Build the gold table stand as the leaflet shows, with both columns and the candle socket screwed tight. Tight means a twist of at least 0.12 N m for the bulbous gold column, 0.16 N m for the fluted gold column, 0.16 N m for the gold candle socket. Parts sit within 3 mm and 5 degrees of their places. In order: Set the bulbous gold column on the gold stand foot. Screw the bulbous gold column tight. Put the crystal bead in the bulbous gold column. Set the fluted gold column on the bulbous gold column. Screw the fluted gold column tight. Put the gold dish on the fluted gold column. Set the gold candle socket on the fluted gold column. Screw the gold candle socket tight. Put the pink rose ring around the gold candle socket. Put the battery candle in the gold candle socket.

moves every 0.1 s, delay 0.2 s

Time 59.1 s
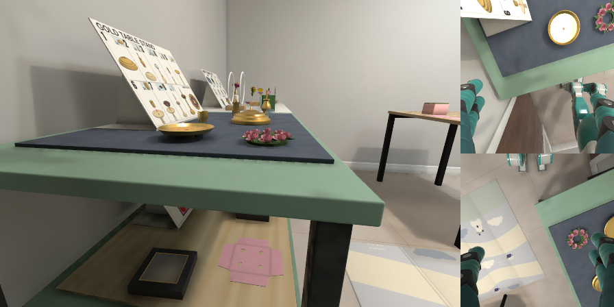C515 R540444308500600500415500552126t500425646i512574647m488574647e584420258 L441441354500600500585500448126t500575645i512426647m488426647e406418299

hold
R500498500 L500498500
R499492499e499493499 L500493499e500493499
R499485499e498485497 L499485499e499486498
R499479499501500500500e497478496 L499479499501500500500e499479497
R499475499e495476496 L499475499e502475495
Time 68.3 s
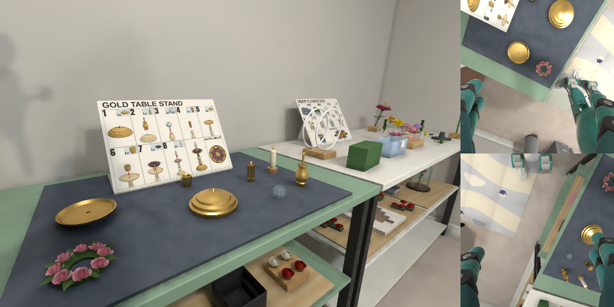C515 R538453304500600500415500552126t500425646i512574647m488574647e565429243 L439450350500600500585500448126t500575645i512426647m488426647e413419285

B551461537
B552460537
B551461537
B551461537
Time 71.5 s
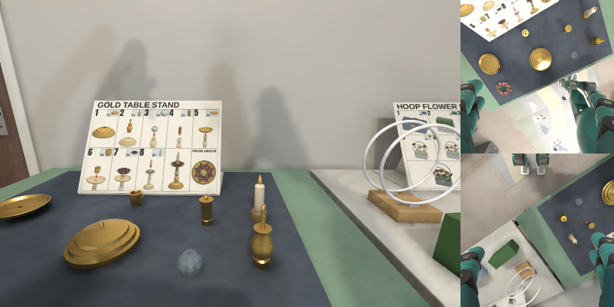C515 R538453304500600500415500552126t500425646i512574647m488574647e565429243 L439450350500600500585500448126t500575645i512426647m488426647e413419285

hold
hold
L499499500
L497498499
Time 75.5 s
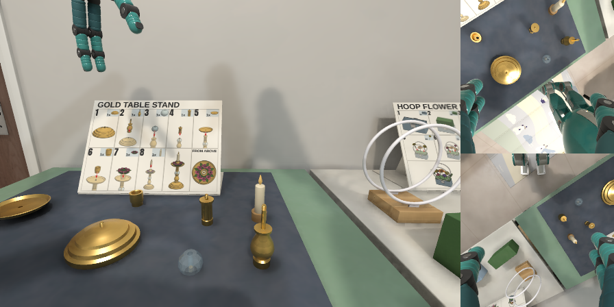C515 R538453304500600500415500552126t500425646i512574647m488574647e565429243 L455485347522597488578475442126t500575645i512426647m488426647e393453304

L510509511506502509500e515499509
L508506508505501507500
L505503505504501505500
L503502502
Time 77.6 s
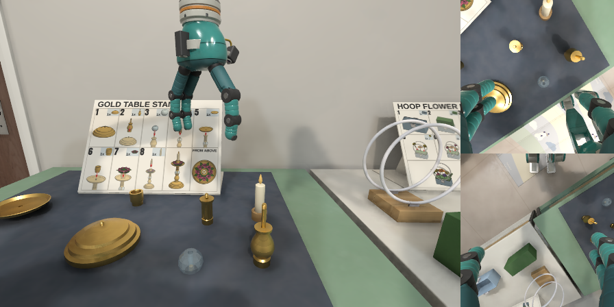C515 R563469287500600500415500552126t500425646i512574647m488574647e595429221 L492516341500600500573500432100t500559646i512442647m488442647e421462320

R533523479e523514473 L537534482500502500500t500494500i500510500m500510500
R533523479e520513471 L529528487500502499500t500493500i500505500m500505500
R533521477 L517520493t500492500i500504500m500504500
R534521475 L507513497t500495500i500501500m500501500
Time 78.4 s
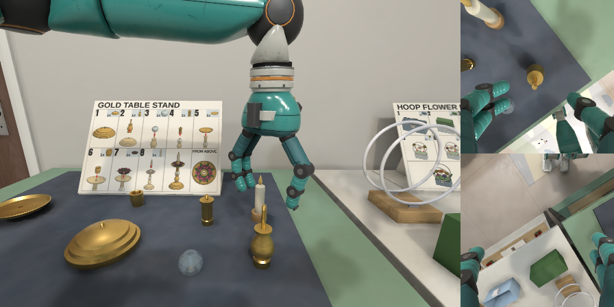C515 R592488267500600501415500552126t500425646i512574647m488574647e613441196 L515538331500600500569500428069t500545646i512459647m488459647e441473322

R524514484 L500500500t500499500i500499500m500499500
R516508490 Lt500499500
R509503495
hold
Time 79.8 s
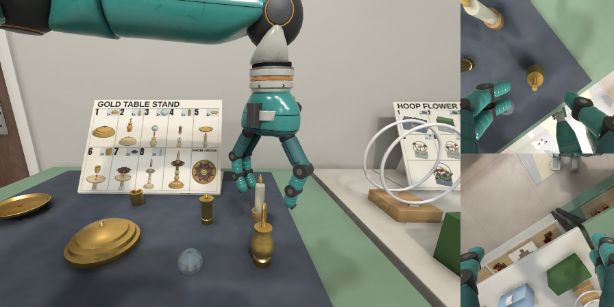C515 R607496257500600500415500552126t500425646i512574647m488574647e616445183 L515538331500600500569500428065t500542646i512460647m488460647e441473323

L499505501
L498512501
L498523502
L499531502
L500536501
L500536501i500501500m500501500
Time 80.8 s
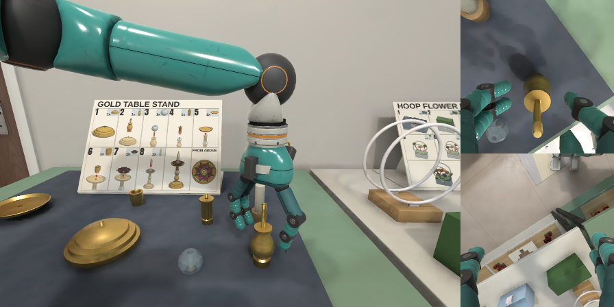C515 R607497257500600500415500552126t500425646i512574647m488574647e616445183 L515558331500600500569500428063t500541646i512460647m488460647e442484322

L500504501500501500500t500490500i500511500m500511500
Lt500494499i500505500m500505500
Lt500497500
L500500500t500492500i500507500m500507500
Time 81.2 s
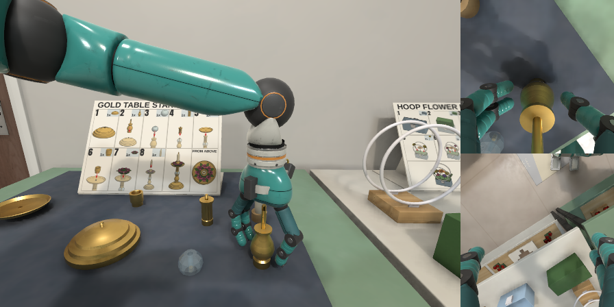C515 R607497257500600500415500552126t500425646i512574647m488574647e616445183 L515564332500600500569500427053t500536646i512465647m488465647e443487322

L500500500500499500500t500496500i500503500m500503500
Lt500489497i500509498m500509498
Lt500482494i500514496m500514496
Lt500479492i500516495m500516495
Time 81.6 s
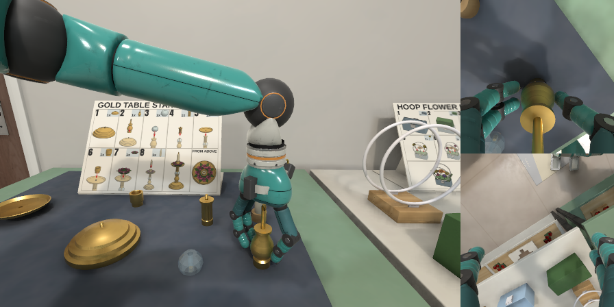C515 R607497257500600500415500552126t500425646i512574647m488574647e616445183 L515564332500600500569500428039t500528646i512472647m488472647e443487322

Lt500482493
Lt500480493i500517496m500517496
L500499500i500517495
L500496500
L500491500m500516495
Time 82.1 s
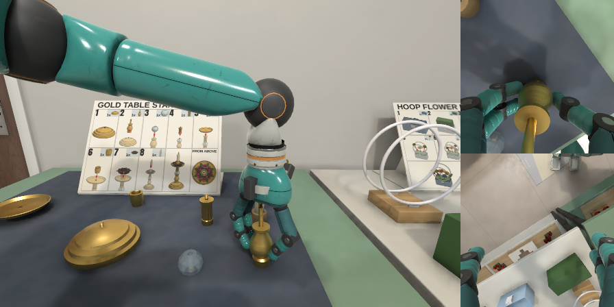C515 R607497257500600500415500552126t500425646i512574647m488574647e616445183 L515564332500600500569500428032t500524644i512475646m488475646e443487322

L500483500
L497476500500499500500
L489474501500496500500
L479477503500492500500
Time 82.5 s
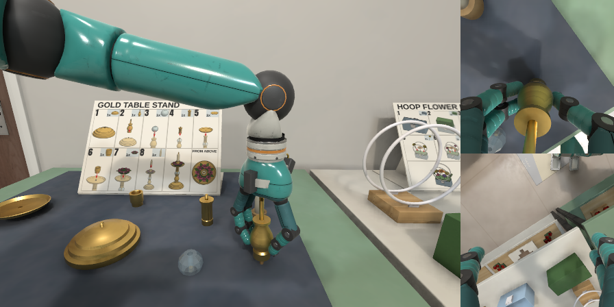C515 R607497257500600500415500552126t500425646i512574647m488574647e616445183 L515560331500600500569500428030t500523644i512475646m488476646e442485322

L465484506500487500500
L455490508500483500500e458486497
L448493509500481500500
L445494509499480500500
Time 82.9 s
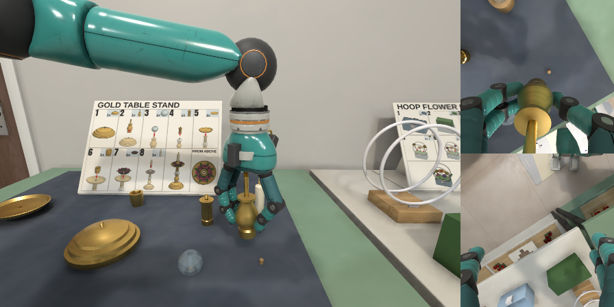C515 R607497257500600500415500552126t500425646i512574647m488574647e616445183 L506551333501600501577500436030t500523644i512475646m488477646e432479322

L443494510499479500500
L443495510500480500500
L442495510500480501500
L443495509499480501500
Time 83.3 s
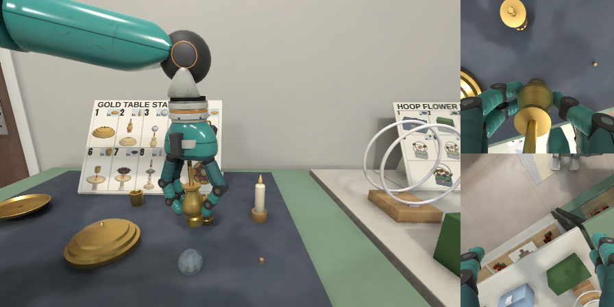C515 R607497257500600500415500552126t500425646i512574647m488574647e616445183 L483548337501600500592499462030t500523644i512475646m488477646e412474318

L444495509499479500500
L444495509500480500500
L452498507500483501500
L461501506500486501500
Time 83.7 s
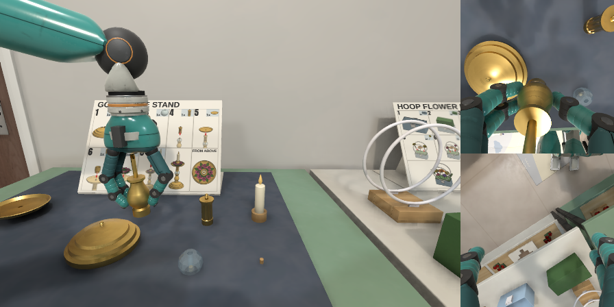C515 R607497257500600500415500552126t500425646i512574647m488574647e616445183 L458546341500600500600500492030t500523644i512475646m488477646e393468308

L475505504500491500500
L486506502500495500500
L495506502
L499505501
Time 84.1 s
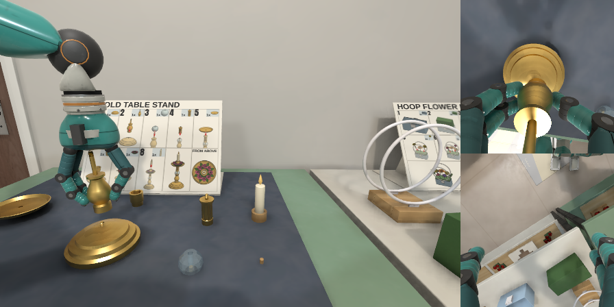C515 R607497257500600500415500552126t500425646i512574647m488574647e616445183 L442546343500600500599500511030t500523644i512475646m488477646e385463300

hold
hold
hold
L502501499500500501500
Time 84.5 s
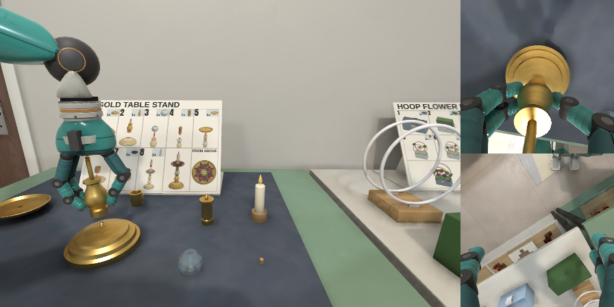C515 R607497257500600500415500552126t500425646i512574647m488574647e616445183 L439549344500600500599500514030t500523644i512475646m488477646e385464300

L504504498499500502500
L504507498499500503500e507502506
L503508499
L502506500500500501500
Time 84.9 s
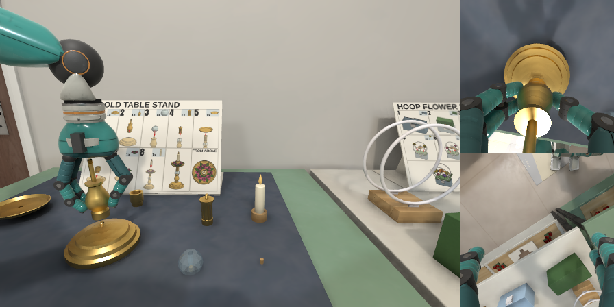C515 R607497257500600500415500552126t500425646i512574647m488574647e616445183 L440550343498600499599502514030t500523644i512475646m488477646e385465301

L499506498499503501500
L500503499500523500500
L499502499500544500500
L499503499500554500500
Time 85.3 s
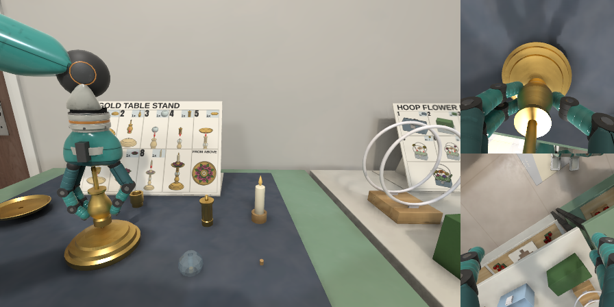C515 R607498257500600500415500552126t500425646i512574647m488574647e616445183 L441553343496600499599504512030t500523644i512475646m488477646e387466303

L499503499500557500500
L499503500500557500500
L500502500500556499500
L500500501500557499500e498495498
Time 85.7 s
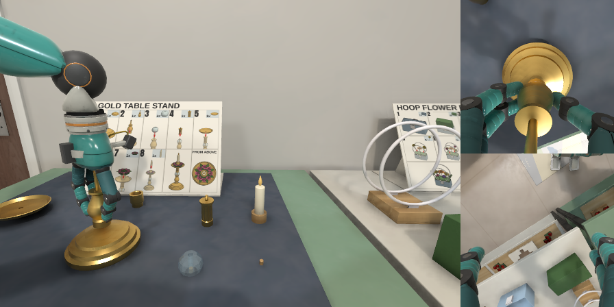C515 R607498257500600500415500552126t500425646i512574647m488574647e616445183 L440554342496600502576504435030t500523644i512476646m488477646e386466302

R500500500 L500500501500557500500
L500500501500556500500
L500500502500557499500
L500500502500556499500
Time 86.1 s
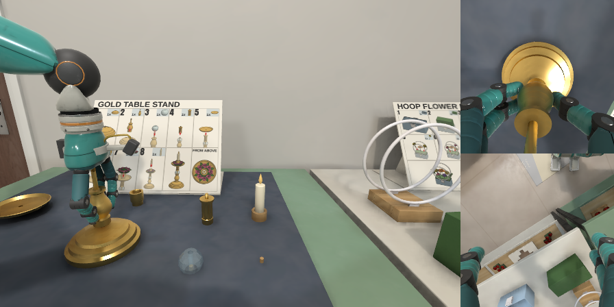C515 R607497257500600500415500552126t500425646i512574647m488574647e616445184 L440553343499600503514503401030t500523644i512476646m488477646e385464301

L500500502500556500500
L501500502500556500500
L502500502500556500500
L502499502500557499500
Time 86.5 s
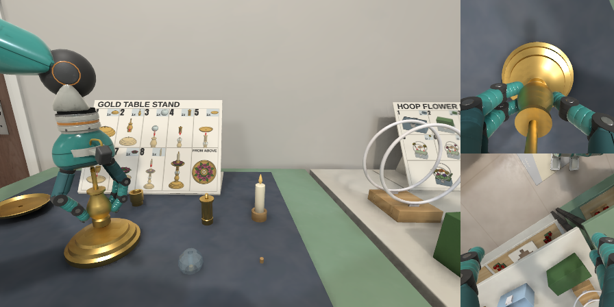C515 R607496257500600500415500552126t500425646i512574647m488574647e616445183 L439553343502600503435503424030t500523644i512476646m488477646e384464300

L502499503500557499500
L502499503500556500500e503499503
L502499502501556500500
L503499502500556499500
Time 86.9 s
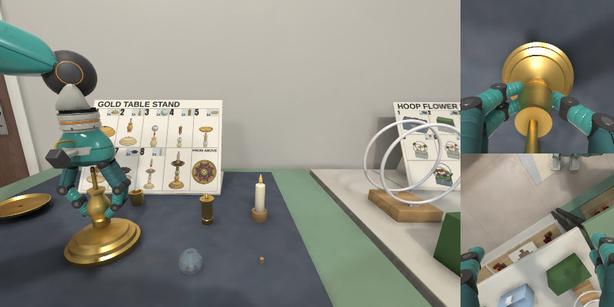C515 R607496257500600500415500552126t500425646i512574647m488574647e616445183 L440553343504600500400503497030t500524644i512476646m488477646e384465300

L503499502500557499500
L503499502500556499500
L503499502500557500500
L503499501500557500500
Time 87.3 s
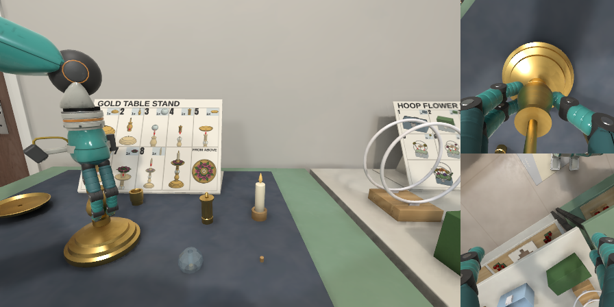C515 R607496257500600500415500552126t500425646i512574647m488574647e617445183 L440553344502600497438504578030t500523644i512476646m488477646e386465301

L503499501500556499500e504499502
L503498500500556499500
L503498500501553499500
L502498500500534500500i500518495m500516495
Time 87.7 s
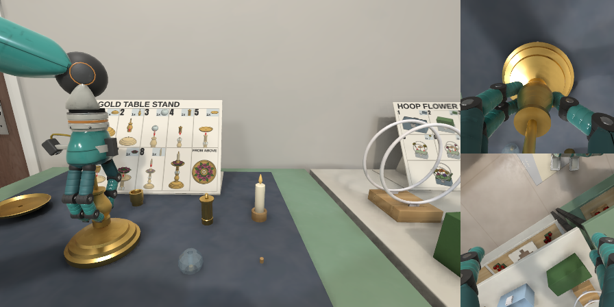C515 R607497257500600501415500552126t500425646i512574647m488574647e616446183 L440554344499600496517504598030t500523644i512475646m488477646e387468302

hold
hold
hold
hold
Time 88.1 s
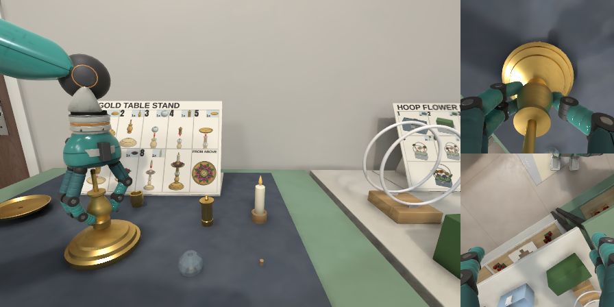C515 R607498257500600500415500552126t500425646i512574647m488574647e616445183 L441554343498600496554504584030t500523644i512475646m488476646e387468303

hold
L500498500502499499500t500490497i500509498m500508498
L499498499504495498500t500501500i500501500m500501500
L499499499503476498500t500501500i500499500m500499500
L499499500501455499500t500502500i500497500m500497500
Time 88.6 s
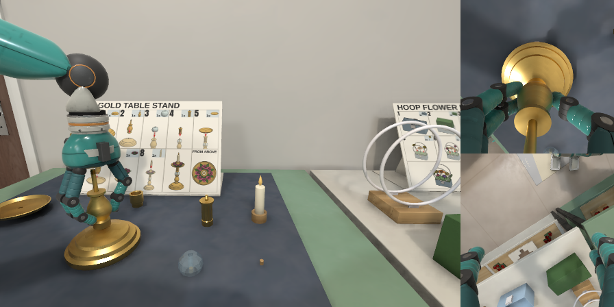C515 R607497257500600500415500552126t500425646i512574647m488574647e616445183 L441554343499600498553502585031t500524645i512475646m488476646e387468302

L499499501500444500500t500502500i500496500m500496500
L499500500500442500500t500508500i500492500m500491500
L499500499499443500500t500509500i500492500m500492500
L499500499499443500500i500495500e501497501
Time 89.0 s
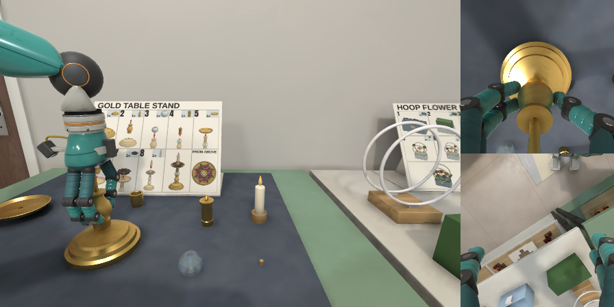C515 R607498257500600500415500552126t500425646i512574647m488574647e616445183 L440554344500600500502500600037t500527645i512472647m488473646e385467301

L499499500500442500500m500497500e501496501
L500499500500442500500e500498500
L500497500500442500500e500498499
L499498499500443500500
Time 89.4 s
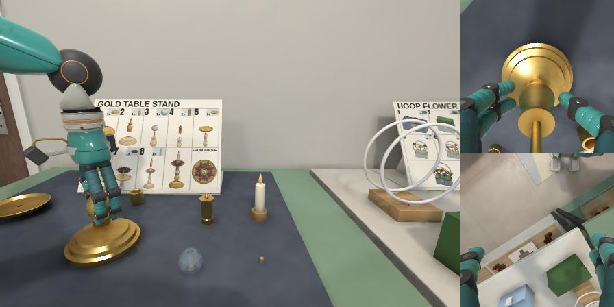C515 R607497257500600500415500552126t500425646i512574647m488574647e616445183 L440552343500600500419500559052t500535645i512466647m488466646e385465301

L499501499500442500500
L500500500500442500500
L501498500500443500500
L501499499500443500500
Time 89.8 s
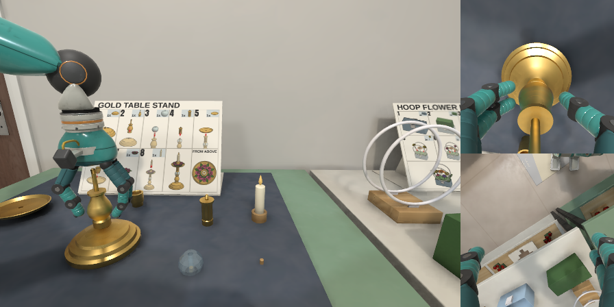C515 R607497257500600500415500552126t500425646i512574647m488574647e616445183 L440553343500600500403500477052t500535645i512466647m488466646e385465301

L500499499500443500500
L500499500500442500500
L501499500500442500500e501497501
L501500500500442500500e502497501
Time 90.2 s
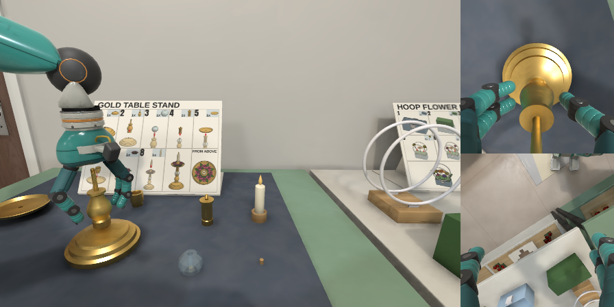C515 R607497257500600500415500552126t500425646i512574647m488574647e616445183 L440552343500600500452500412052t500535645i512466647m488465646e385466301

L501500500500443500500e501499500
L501496501501443500500e500498499
L500502499499443500500
L500500501500442500500
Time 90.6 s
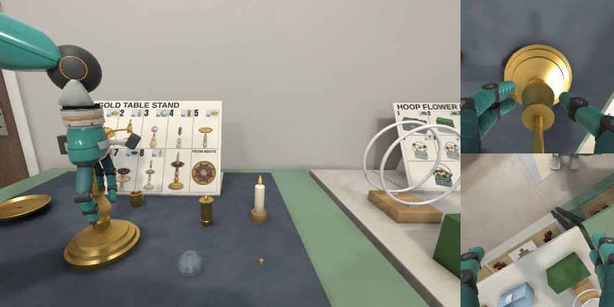C515 R607496257500600501415500552126t500425646i512574647m488574647e616445182 L440551343500600501525501403053t500535645i512466647m488465646e385465300

L500498501500442500500
L500499500500443500500t500496500i500504500m500504500
L500499500500442500500t500489500i500512500m500512500
L500499501500447500500t500498500i500501500m500501500
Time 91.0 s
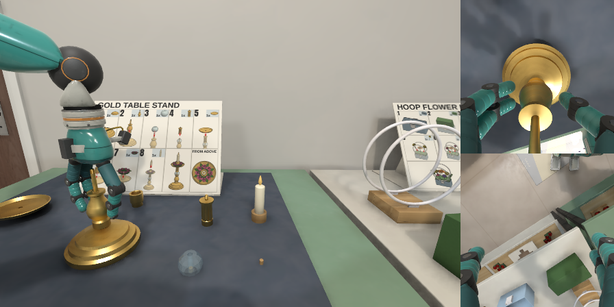C515 R607497257500600500415500552126t500425646i512574647m488574647e616445183 L440552343500600500589500454053t500535645i512466647m488465646e385465301

L500500501500466500500t500494499i500505499m500505499
L500500500t500486496i500511497m500511497
Lt500477493i500518495m500518495
Lt500480493i500517495m500517495
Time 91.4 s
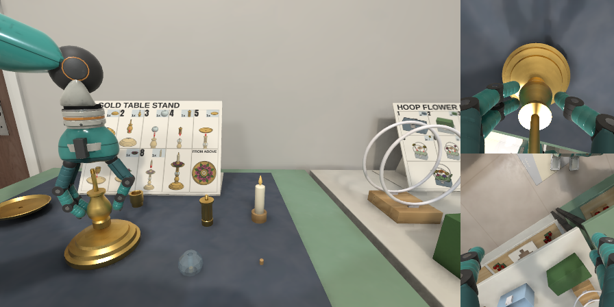C515 R607497257500600500415500552126t500425646i512574647m488574647e616445183 L440552343500600499597500525039t500528645i512472646m488472646e385466301

L500500500500504500500t500480493i500517495m500517495
L500500500500524500500
L500501500500546500500m500516496e501497500
L500501500500557500500
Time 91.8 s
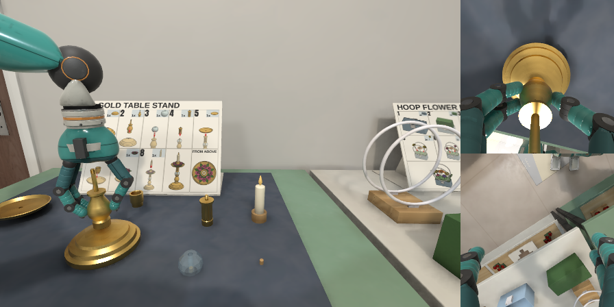C515 R607497257500600500415500552126t500425646i512574647m488574647e616445183 L440552343500600500598500519032t500524644i512475646m488475646e385465301

L500501499500559500500
L499501499500559500500
L499501500500560499500
L499501500500559499500
